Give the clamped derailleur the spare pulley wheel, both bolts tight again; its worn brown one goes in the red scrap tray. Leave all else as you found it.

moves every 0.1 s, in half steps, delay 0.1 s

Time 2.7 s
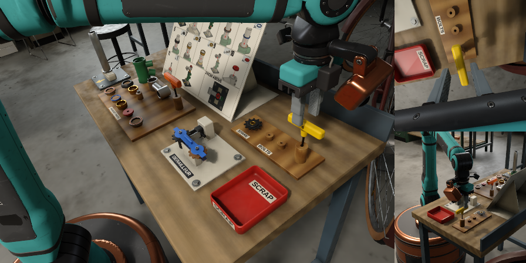C540 R540591358500600500583500555036

hold
hold
hold
R496496499
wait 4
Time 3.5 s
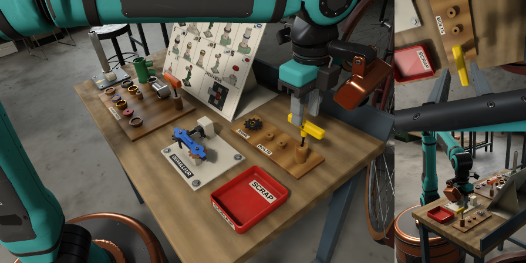C540 R539591357500600500583500555036

R500510500
R502524501
R501542503
R499554502
R497550501
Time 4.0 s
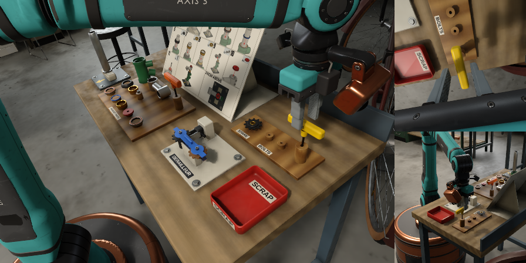C540 R540594358500600500583500555036

R497540501
R497524498
R498510499
hold
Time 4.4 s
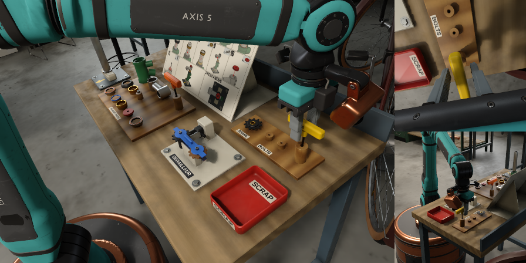C540 R540602358500600500583500555036

hold
R497498501500500500464
hold
hold
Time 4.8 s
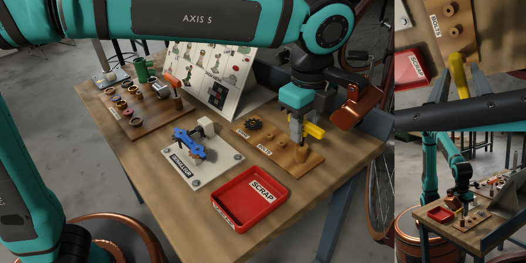C540 R540602358500600500583500555034

hold
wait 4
R497486501
R497472501
R499450502
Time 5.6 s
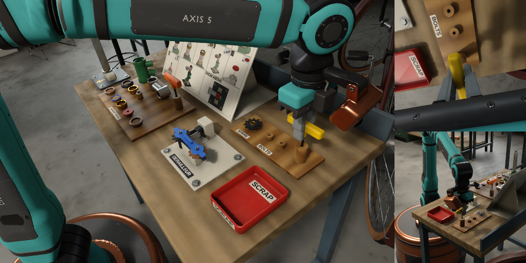C540 R540602358500600500583500555015

R501432503
R501422503
R499424502
R500438500
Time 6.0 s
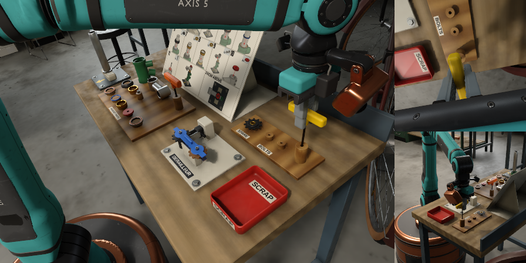C540 R540593358500600499583500555015

R499454497
hold
R498486499
hold
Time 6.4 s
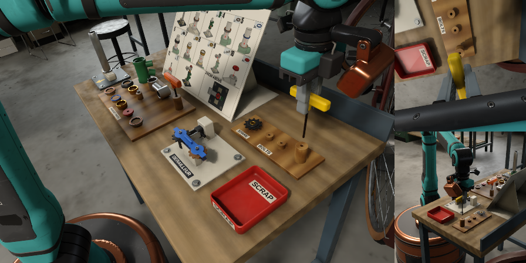C540 R540585358500600500583500555015

hold
hold
R487496501500506500500
R473494501500514500500
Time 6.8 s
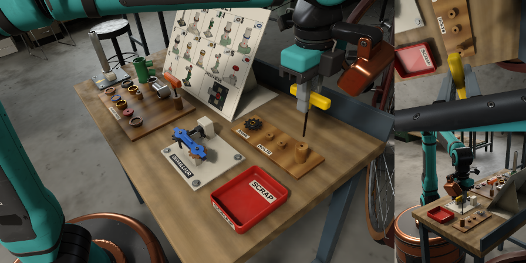C540 R540585358500600500583500555015

R444492501500528500500
R417488500500542500500
R395486502500552500500
R382484504500560500500
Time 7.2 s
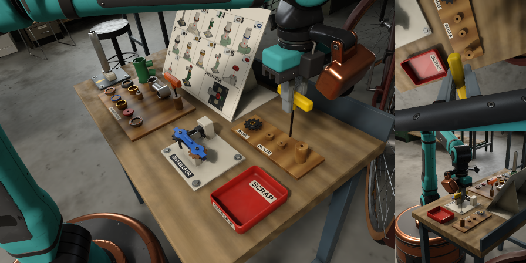C540 R531584358500600500591500541015

R377484505499564502500
R375484506499566502500
R374484506500566502500
R375484506498566502500
